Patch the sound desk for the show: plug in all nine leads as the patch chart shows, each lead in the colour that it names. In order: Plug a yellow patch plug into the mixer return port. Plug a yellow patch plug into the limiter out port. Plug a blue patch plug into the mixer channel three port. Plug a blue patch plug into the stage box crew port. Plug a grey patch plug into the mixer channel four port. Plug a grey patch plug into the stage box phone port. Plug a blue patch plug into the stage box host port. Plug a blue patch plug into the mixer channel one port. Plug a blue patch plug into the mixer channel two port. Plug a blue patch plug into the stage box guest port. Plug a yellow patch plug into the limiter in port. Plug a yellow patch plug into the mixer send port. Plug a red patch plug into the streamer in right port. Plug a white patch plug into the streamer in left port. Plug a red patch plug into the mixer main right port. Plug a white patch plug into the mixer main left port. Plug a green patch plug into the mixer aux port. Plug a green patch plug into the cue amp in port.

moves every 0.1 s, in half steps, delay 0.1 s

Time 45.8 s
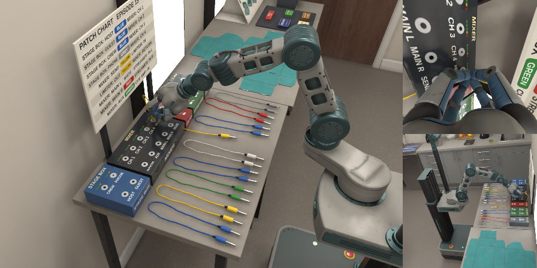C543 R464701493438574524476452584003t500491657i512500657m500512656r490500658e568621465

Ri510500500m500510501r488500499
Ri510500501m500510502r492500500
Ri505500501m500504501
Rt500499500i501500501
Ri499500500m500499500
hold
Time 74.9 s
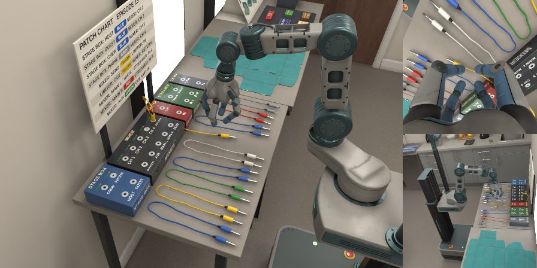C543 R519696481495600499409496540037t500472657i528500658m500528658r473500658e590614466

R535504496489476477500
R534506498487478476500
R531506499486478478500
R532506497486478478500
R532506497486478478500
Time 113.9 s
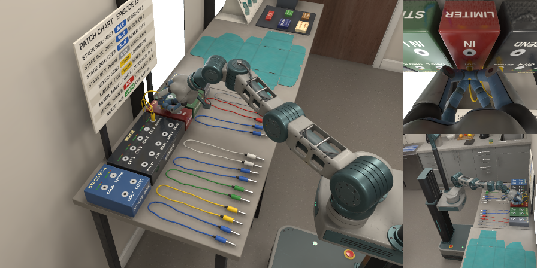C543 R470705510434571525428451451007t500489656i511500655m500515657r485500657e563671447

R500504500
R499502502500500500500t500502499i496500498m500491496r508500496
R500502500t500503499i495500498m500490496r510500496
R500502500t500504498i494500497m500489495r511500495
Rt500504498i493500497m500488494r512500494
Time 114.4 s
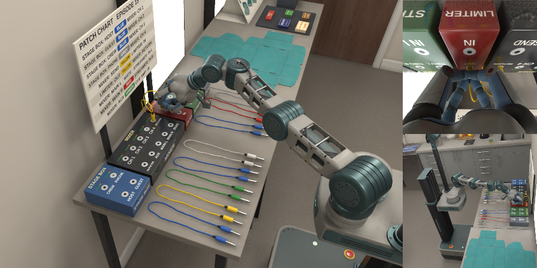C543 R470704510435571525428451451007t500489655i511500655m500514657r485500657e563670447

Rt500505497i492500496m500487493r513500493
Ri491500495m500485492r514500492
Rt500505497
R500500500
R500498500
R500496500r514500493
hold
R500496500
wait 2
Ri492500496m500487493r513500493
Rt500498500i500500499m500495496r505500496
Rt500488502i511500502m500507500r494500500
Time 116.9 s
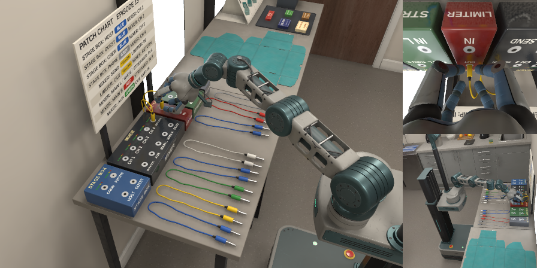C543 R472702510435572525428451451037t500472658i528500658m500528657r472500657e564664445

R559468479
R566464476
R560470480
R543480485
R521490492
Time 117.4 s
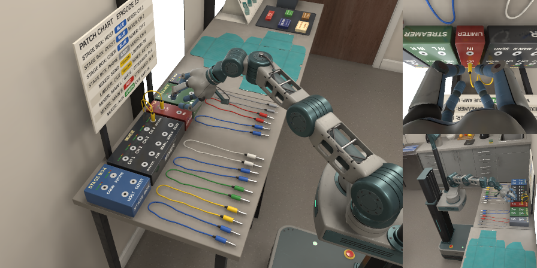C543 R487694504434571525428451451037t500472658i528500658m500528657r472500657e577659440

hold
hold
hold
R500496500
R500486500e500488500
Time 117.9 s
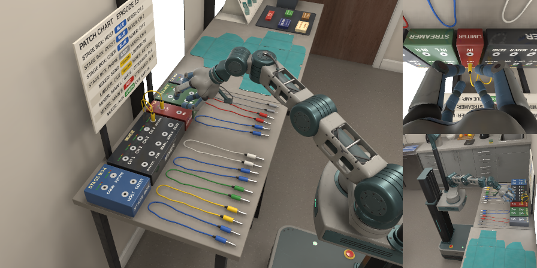C543 R488694504435572525428451451037t500472658i528500658m500528657r472500657e580658439

R500472500e500472500
R500458500e500460500
R500456500e500456500
R500462500e500460500
R500476500e500474500
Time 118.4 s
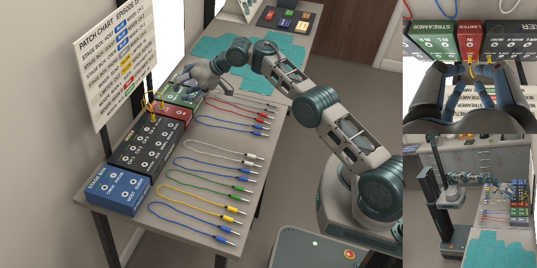C543 R488684504435572525428451451037t500472658i528500658m500528657r472500657e579650439

hold
hold
hold
hold
hold
Re501488498
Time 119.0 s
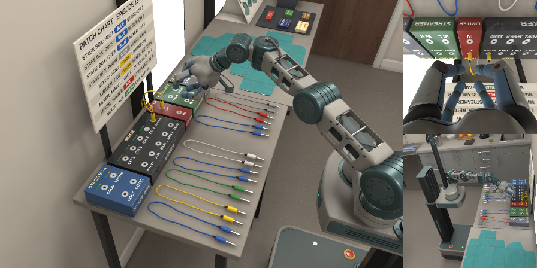C543 R488682504435572525428451451037t500472658i528500658m500528657r472500657e579647439

Re502462492
Re499444488
Re497440488
R500500500e493440490
Re491442491
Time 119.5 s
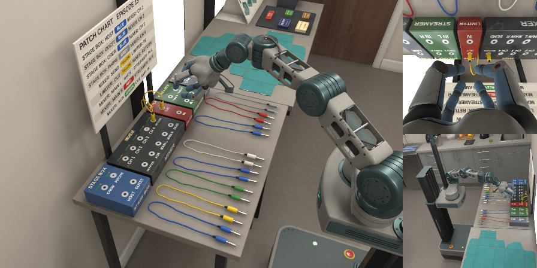C543 R488683504435572524428451451037t500472658i528500658m500528657r472500657e579637437

Re490448493
Re486450496
Re486450498
Re487454500
Re486456502
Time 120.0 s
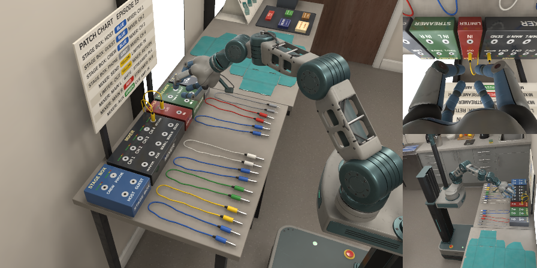C543 R488683504435572525428451451037t500472658i528500658m500528657r472500657e576623436

Re488460503
Re489464506
Re489464506
Re490468507
hold
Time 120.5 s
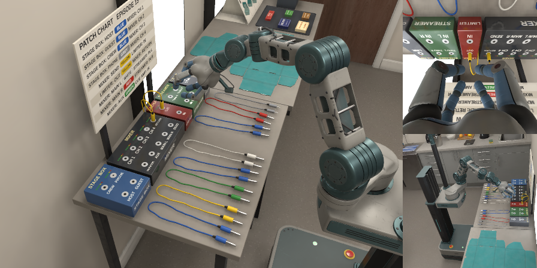C543 R488683504435572525428451451037t500472658i528500658m500528657r472500657e573611437

hold
hold
hold
hold
R516502499497500492500
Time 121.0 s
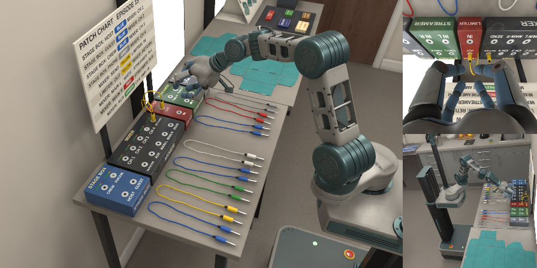C543 R488682504435572525428451451037t500472658i528500658m500528657r472500657e573610437

R532506497494500484500
R548510496491498476500
R558516494489498471500
R561516493488498468500
R562518491489498466500e497486507
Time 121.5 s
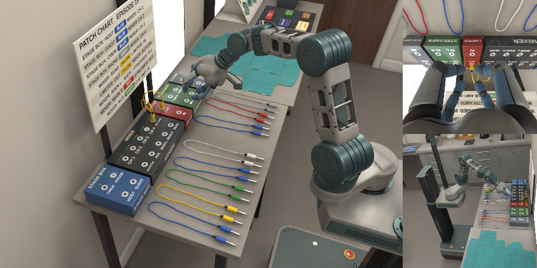C543 R498685503447582520421460453037t500472658i528500658m500528657r472500657e574608437

R562518491487498465500
R562518491487498465500
R561518487487498465500
R561518487487496465500
R562520489487496465500
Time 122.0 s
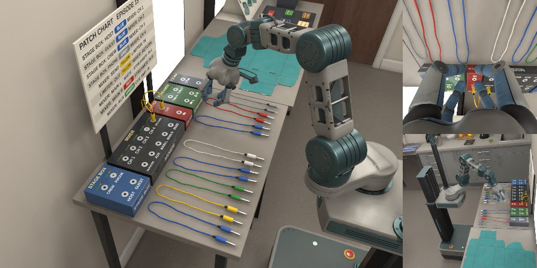C543 R515690500474596510413481455037t500472658i528500658m500528657r472500657e573607438

R561522487487498465500
R560522486489500466500
R560522486489500466500
R560522486489498466500
R560522484487498465500
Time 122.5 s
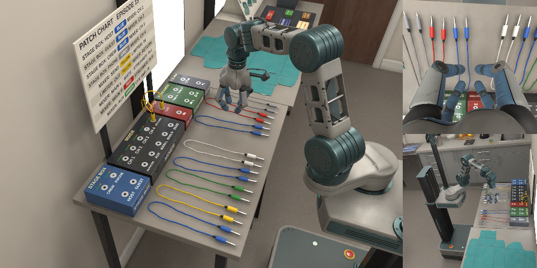C543 R533696496504600499411503454037t500472658i528500658m500528657r472500657e569608441

R559522482488500464500
R560524484490500464500
R560526484490500464500
R560526484490500464500
R559526483490500464500
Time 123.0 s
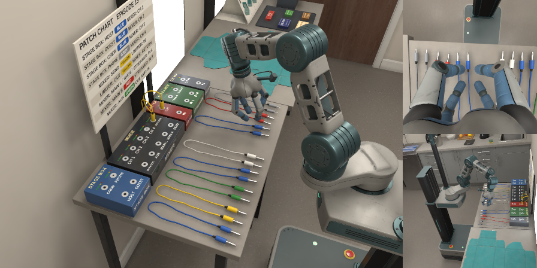C543 R550702492534593489416525453037t500472658i528500658m500528657r472500657e562611446

R561526482488498464500
R561526482488498464500
R557526482489500466500
R546520486492500474500
R533514491495500482500e479526517
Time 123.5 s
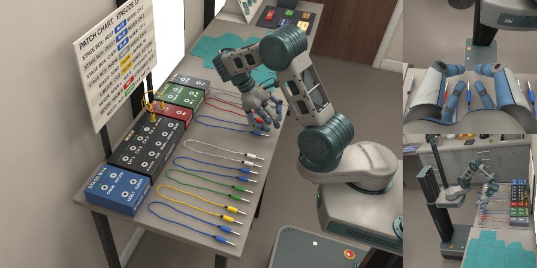C543 R567708487561577480427545449037t500472658i528500658m500528657r472500657e553616455

R516508494498500490500
hold
R502500501
hold
hold
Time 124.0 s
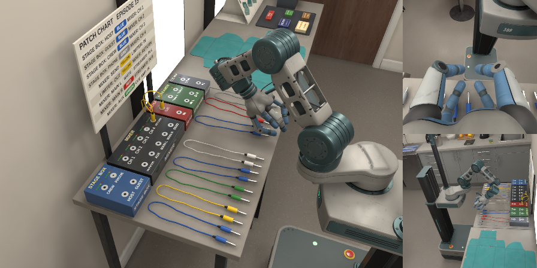C543 R571710485567571479431550448037t500472658i528500658m500528657r472500657e550620457

hold
B504500500
B517500500
B531500500
B538500500
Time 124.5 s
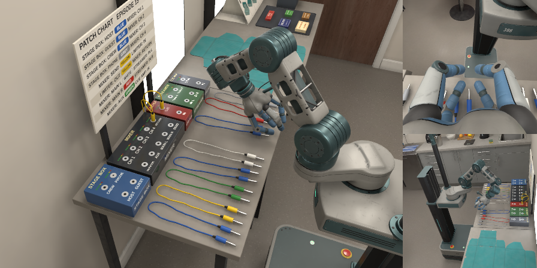C543 R567710487567571479430550448037t500472658i528500658m500528657r472500657e547620458

B536500500
B524500500
hold
R504498497500500500500
hold
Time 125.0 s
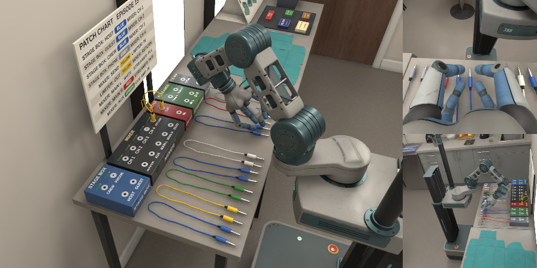C543 R555710492567571479431550448037t500472658i528500658m500528657r472500657e533620463

hold
hold
hold
hold
R500504500
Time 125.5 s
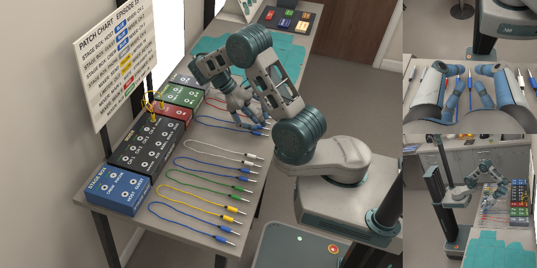C543 R555710492567571479431550448037t500472658i528500658m500528657r472500657e533620463

R500508500
R500510500
R499510502
R499510502
R500512500
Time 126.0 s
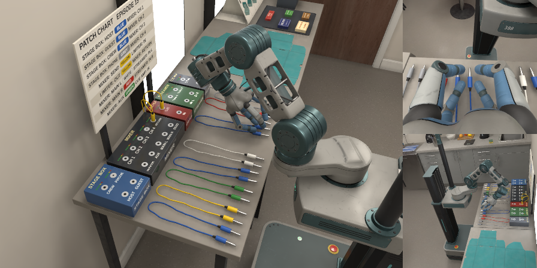C543 R554712492567571479431550448037t500472658i528500658m500528657r472500657e533621464

R500512500
R500510500
R497510501
R497510501
R500510500
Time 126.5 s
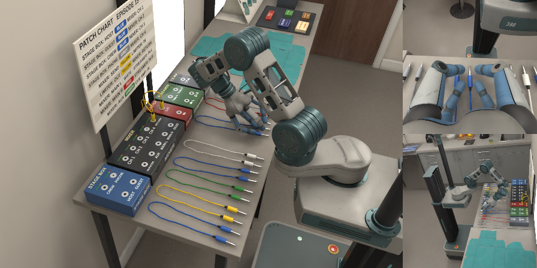C543 R554715492567571478431550448037t500472658i528500658m500528657r472500657e532622464

R500510500
R500508500
R500508500
R500508500
R500508500
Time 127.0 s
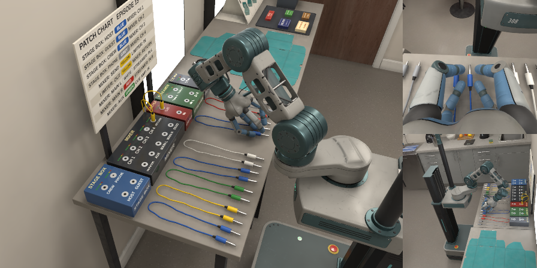C543 R554718492567571479431550448037t500472658i528500658m500528657r472500657e532624465

R500508500
R500506500
R500506500
R500506500
R500498500
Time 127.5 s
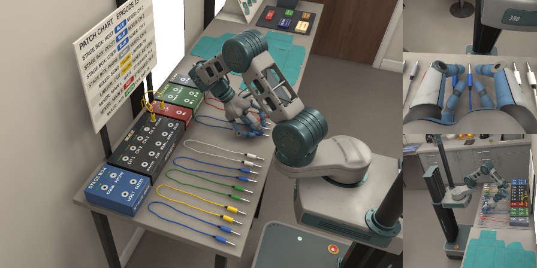C543 R554719492567571479431550448035t500472658i528500658m500526657r474500657e531625465

Rm500502501r498500501
hold
hold
hold
hold
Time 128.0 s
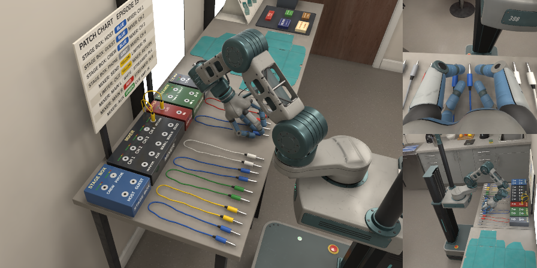C543 R554719492567571479431550448036t500472658i528500658m500527657r472500657e532624465

R499502502
R499504502t500505500i494500500m500495500r505500500
R500506500
R500506500t500506500i494500500m500496500r504500500
R500504500t500504500i496500500m500496501r504500501
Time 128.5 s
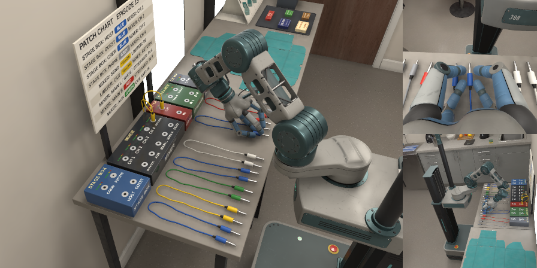C543 R554720492567571479431550448027t500477658i523500658m500523657r477500657e531625465

Rt500503499i495500498m500496499r504500499
Rt500505497i491500496m500493497r507500497
Ri492500496m500493496r507500496
Rt500504498i494500497m500492496r508500496
hold
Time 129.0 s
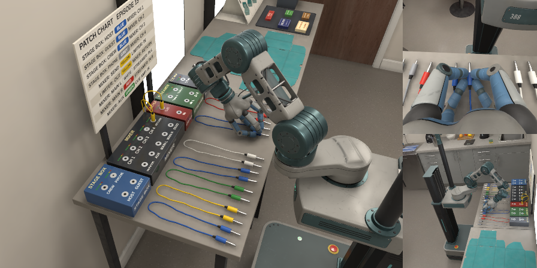C543 R554720492567571479431550448017t500483655i514500654m500519656r481500656e531625466

Ri498500499
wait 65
R500494500
R500488500
R500480500
R499474502
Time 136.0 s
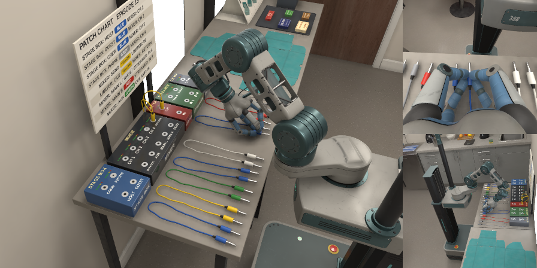C543 R554718492567571479431550448015t500485655i511500653m500519656r481500656e532624465

R497472501503498504500
R495472497506498507500
R486470493509498513500
R475468493515500520500
R465466490516498523500
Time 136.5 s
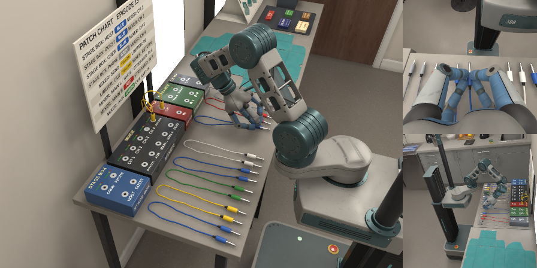C543 R550710491560579485426546451015t500485654i511500653m500519656r481500656e538616457

R456466486515498525500
R444466483515498525500
R439466480515498525500
R433468478515498525500
R431472478515498525500
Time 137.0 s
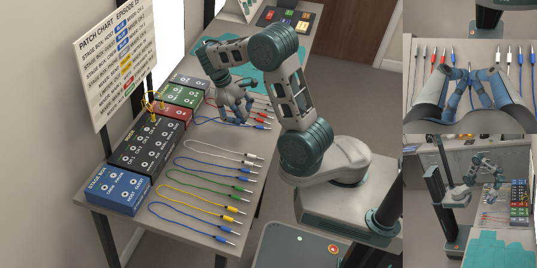C543 R537702487542591497419537454015t500485654i511500653m500519656r481500656e545609444

R429474478515498525500
R429476478514498526500
R431480478514498526500
R434486480514500526500
R438492482510500527500e520498467
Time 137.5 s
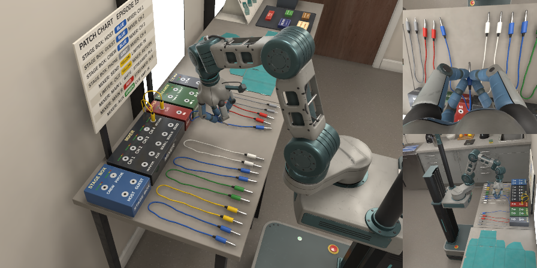C543 R517696482520597511413523457015t500485654i511500653m500519656r481500656e551605431

R442494482507498528500
R444494483506498529500
R443496484503498530500
R441498484503498530500
R441498484503498530500
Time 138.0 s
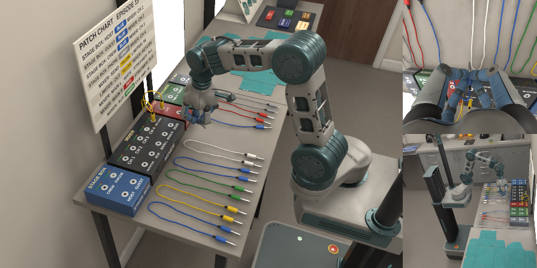C543 R500695477495598517410503457015t500485654i511500653m500519656r481500656e556604425

R440498481503498530500
R441498484503498530500
R441498485504498529500
R441500485504496529500
R443500484503496530500
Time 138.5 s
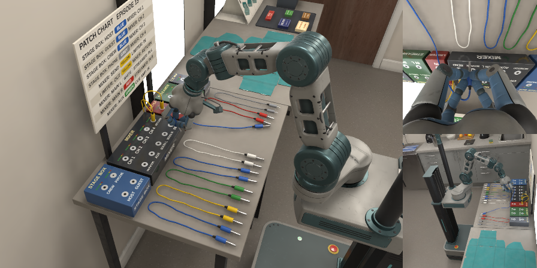C543 R483694472469593520413480456015t500485654i511500653m500519656r481500656e558604422

R446500488503498530500
R450500490503498530500
R451502492503498530500
R453504496503498526500
R454506498503498521500
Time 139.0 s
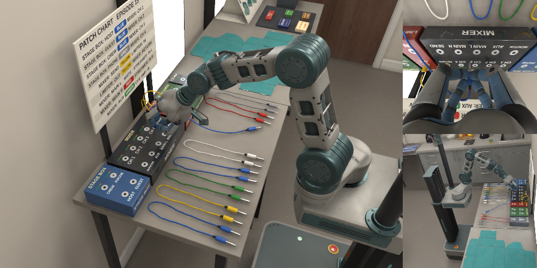C543 R468694469445580522422459453015t500485654i511500653m500519656r481500656e557605422

R457512498504500520500
R462516500503500517500
R471514500503500512500
R481510502503500508500
R491506500
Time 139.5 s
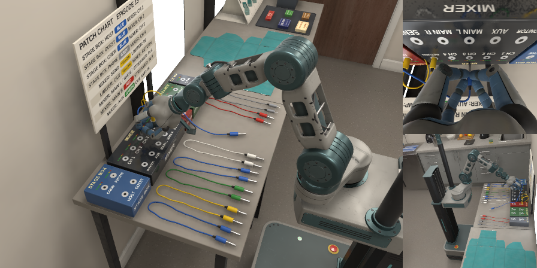C543 R457696468433571523429449452015t500485654i511500653m500519656r481500656e552608424

hold
hold
hold
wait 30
R499502502
R499506502501500503500
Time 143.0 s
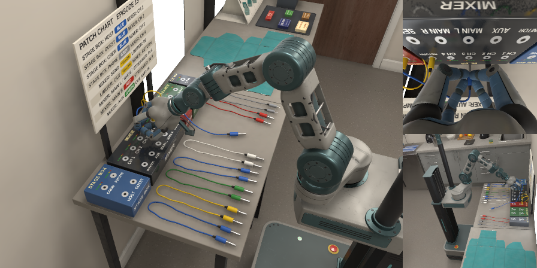C543 R457697468433570524429449451015t500485654i511500653m500519656r481500656e551609424

R496510503
R496512503502500501500
R496510503502500501500
R499508502
hold
